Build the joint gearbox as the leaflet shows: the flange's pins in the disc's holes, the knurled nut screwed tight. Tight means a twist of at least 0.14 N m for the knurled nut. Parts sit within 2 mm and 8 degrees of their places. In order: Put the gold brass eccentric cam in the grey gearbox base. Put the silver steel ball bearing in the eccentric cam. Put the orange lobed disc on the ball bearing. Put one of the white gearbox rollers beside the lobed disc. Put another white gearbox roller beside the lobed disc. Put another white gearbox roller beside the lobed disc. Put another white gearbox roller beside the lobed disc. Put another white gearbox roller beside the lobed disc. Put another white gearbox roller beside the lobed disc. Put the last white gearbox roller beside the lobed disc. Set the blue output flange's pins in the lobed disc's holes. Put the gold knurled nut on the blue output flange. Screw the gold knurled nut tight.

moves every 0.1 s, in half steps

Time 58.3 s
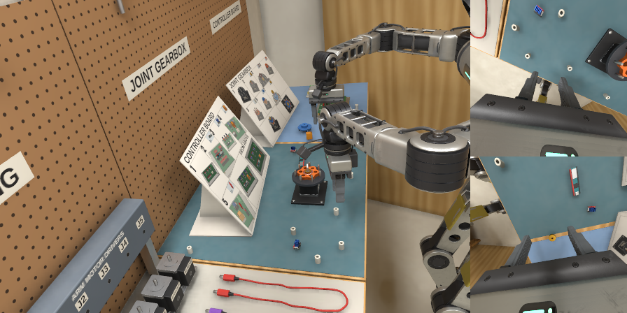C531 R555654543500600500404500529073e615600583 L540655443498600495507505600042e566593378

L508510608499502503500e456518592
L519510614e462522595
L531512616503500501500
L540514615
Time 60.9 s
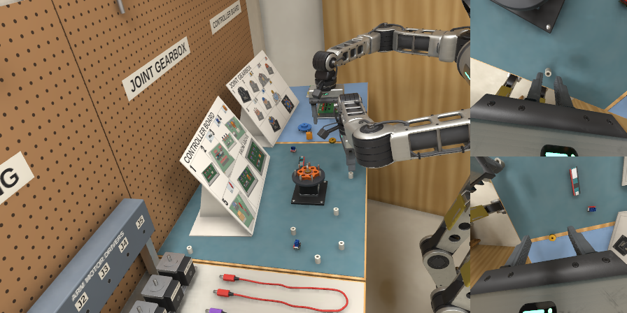C531 R555654543500600500404500529073e615601583 L562676500500600500507500600024e558613428

L496538498
L497516499501502502500
hold
hold
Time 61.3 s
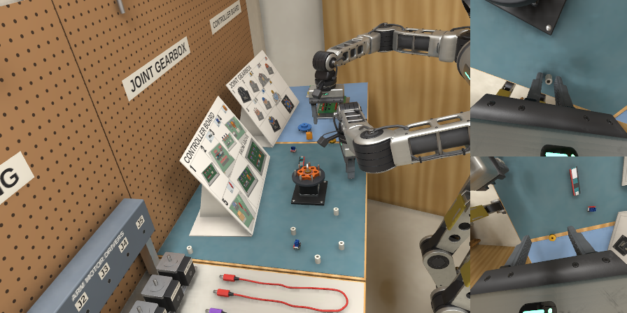C531 R555654543500600500404500529073e615601583 L562681500500600500508500600024e559616428

hold
L500500500500500500476
hold
hold
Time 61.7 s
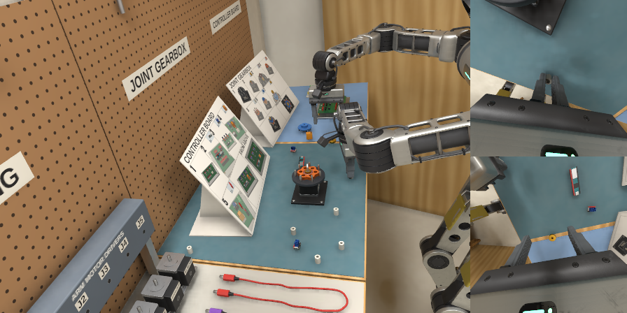C531 R555654543500600500404500529073e615601583 L562681500500600500508500600013e559616428

hold
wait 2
L497458499
L494416497
L477404492
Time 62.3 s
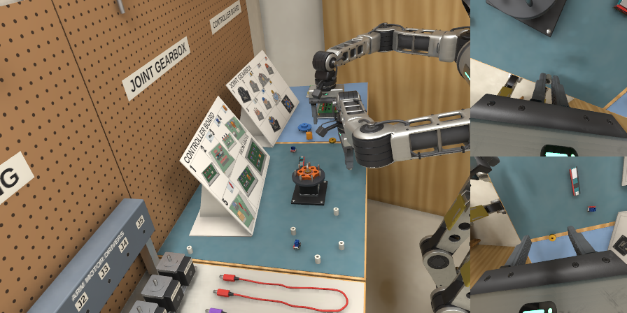C531 R555654543500600500404500529073e615601583 L561669499499600501508500600013e558611427

L457416485e493452483
L437430478e494458478
L425444474e495466480
L420452472
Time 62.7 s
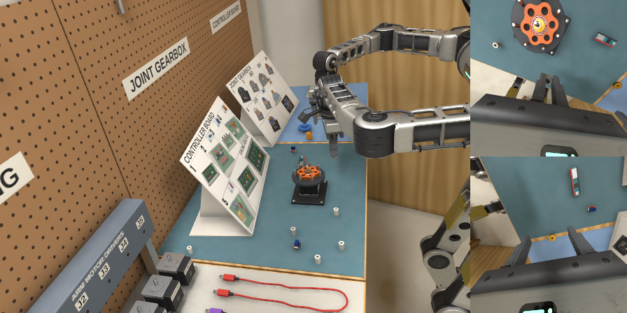C531 R555654543500600500404500529073e615600583 L547655494500600500508500600013e556602423

L421462474
L443498482
L472536491
L489534497
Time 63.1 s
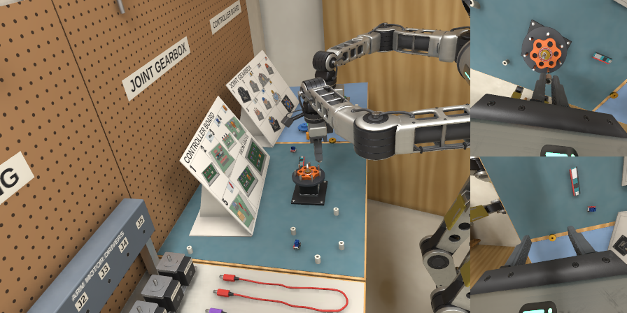C531 R555654543500600500404500529073e615601583 L536656491500600500508500600013e556602421

L497512499501498502500
hold
hold
hold
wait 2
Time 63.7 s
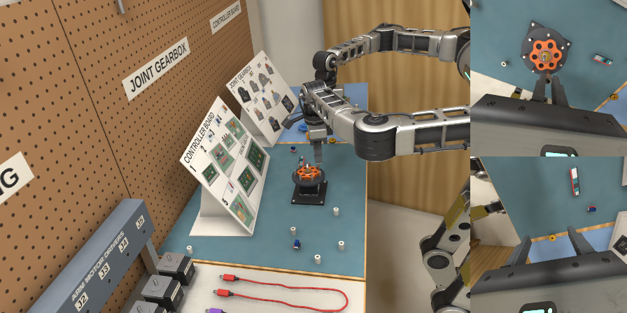C531 R555654543500600500404500529073e615601583 L536657491499600501507499600013e556603421

L497504499
L496508500
L497514499
L498516501
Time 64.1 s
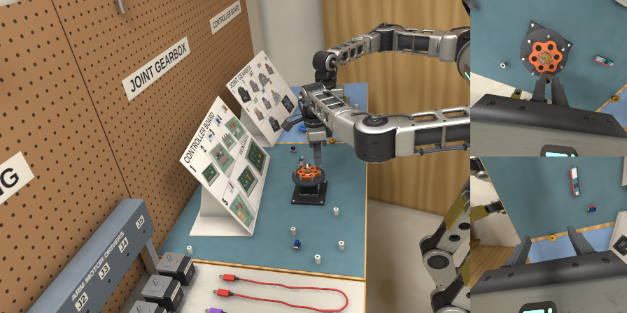C531 R555654543500600500404500529073e615601583 L536659491499600501507499600013e556604421

L500524500
L500532500
L500522500
L500508500
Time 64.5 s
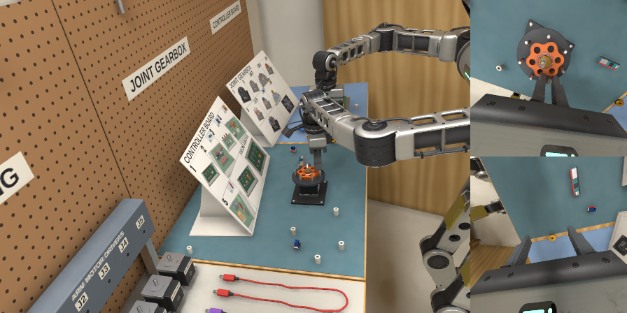C531 R555654543500600500404500529073e615601583 L536663491499600501507499600013e556607421

hold
hold
L500502500500500500511
hold
hold
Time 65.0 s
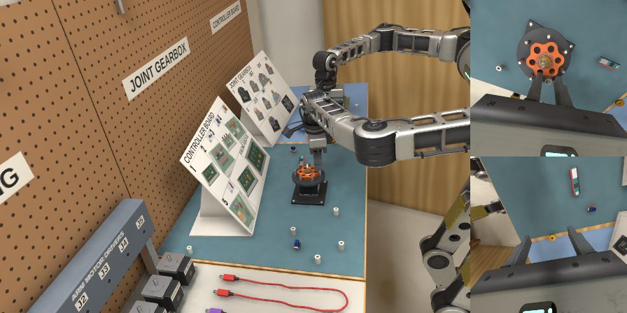C531 R555654543500600500404500529073e615601583 L536664491499600501507499600024e556607421

hold
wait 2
L502460492500502500500
L504428479e496458477
L507454448500508500500
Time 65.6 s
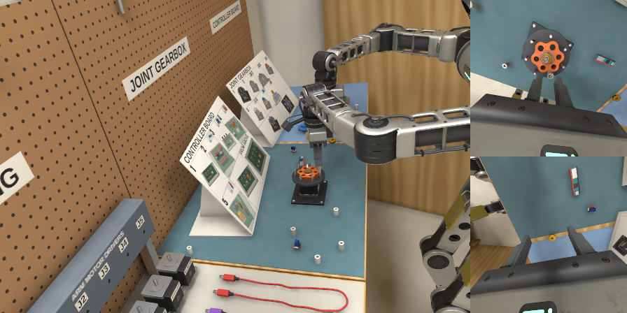C531 R555654543500600500404500529073e615601583 L536656489499600501508499600024e556602419

L514504419499514498500
L516530406499516498500
L517536408499516498500
L517544412499514498500
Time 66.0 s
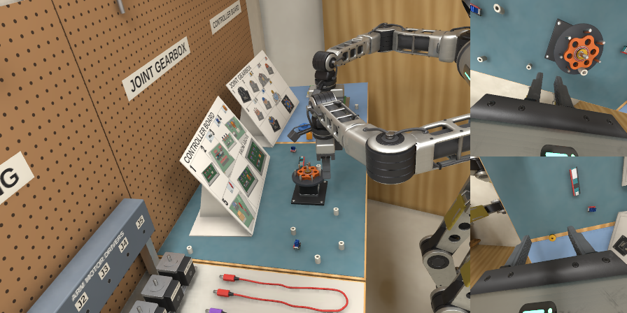C531 R555654543500600500404500529073e615601583 L539660470500600501519499598024e558605400

L514552423499512498500
L507562452
L502564483e506518487
L501542497498502501500e501510502
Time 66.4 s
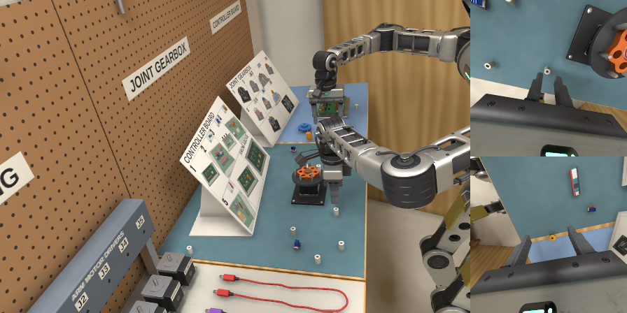C531 R555654543500600500404500529073e615600583 L541672459500600500524500597024e561610390

hold
hold
hold
hold
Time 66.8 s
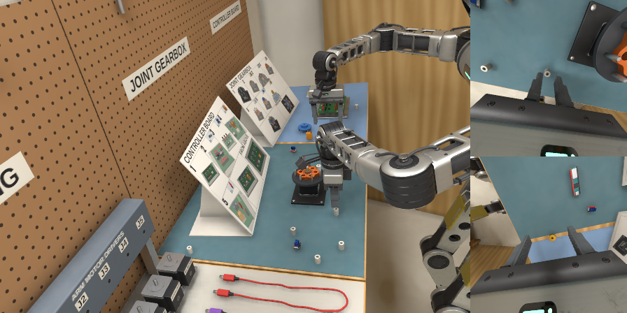C531 R555654543500600500404500529073e615601583 L541674459500600500525500597024e561610390

L501524497500498500500
L500544496
L500538496
L499516498
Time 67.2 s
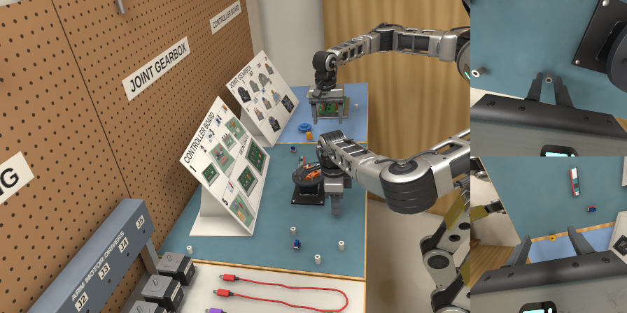C531 R555654543500600500404500529073e615600583 L541680458500600500525500597024e561613390

hold
L500502500
L500502500500500500476
hold
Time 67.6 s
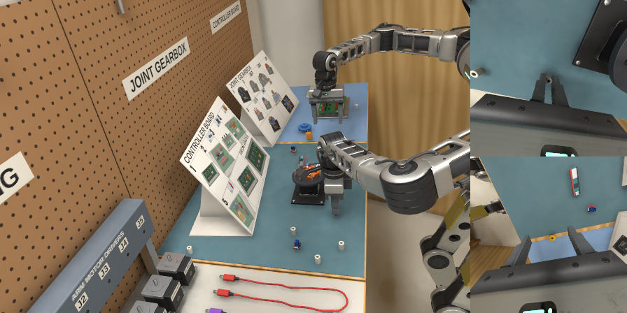C531 R555654543500600500404500529073e615600583 L541681458500600500525500597013e561614390

hold
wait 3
L501458502
L499418507
L494406522
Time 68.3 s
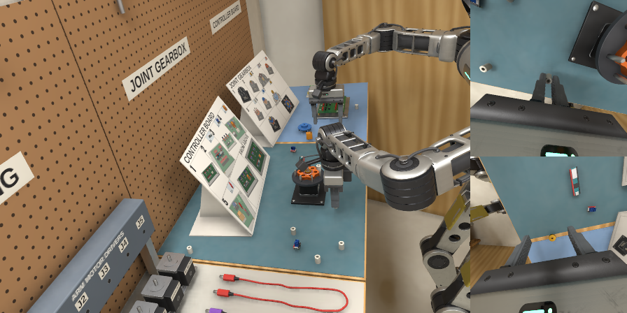C531 R555654543500600500404500529073e615600583 L541672459499600500524500597013e561610390

L491416537
L487430558
L483442572e482466570
L481450580
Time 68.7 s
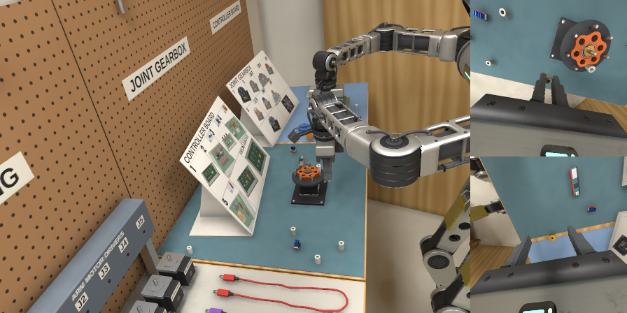C531 R555654543500600500404500529073e615600583 L538656471500600500525500597013e557603401

L482460577
L487500554
L494536526
L498534508
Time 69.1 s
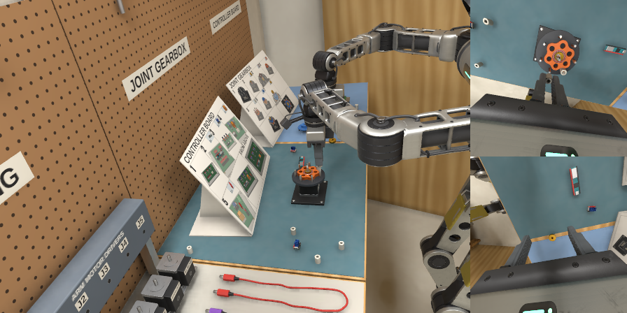C531 R555654543500600500404500529073e615600583 L536655482500600499525501597013e556602414

L498512501
L500502500
hold
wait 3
L500504500
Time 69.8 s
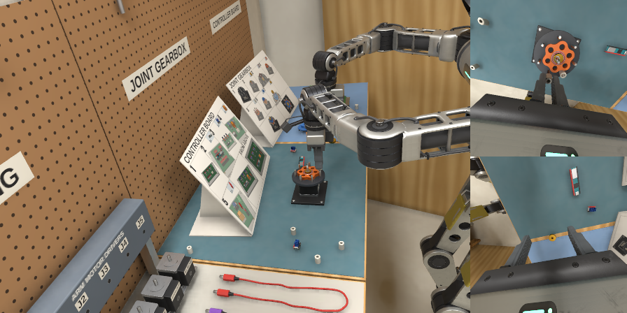C531 R555654543500600500404500529073e615600583 L535657483500600500525500597013e556603414

L500508500
L499512498
L500516500
L498526501
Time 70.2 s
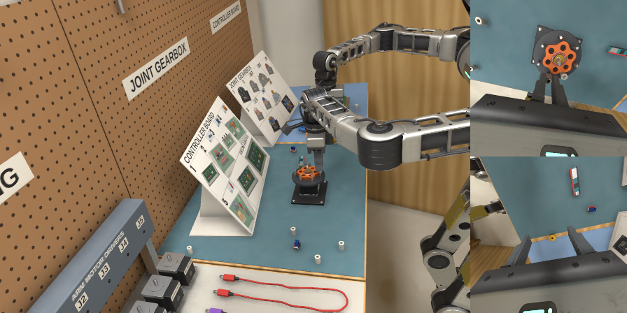C531 R555654543500600500404500529073e615600583 L535659483500600500525500597013e556604414

L498532501
L500522500
hold
hold
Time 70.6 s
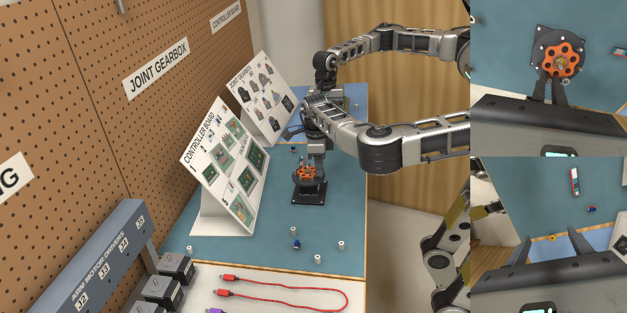C531 R555654543500600500404500529073e615600583 L535664483500600500525500597013e556606414

L500502500500500500511
hold
hold
hold
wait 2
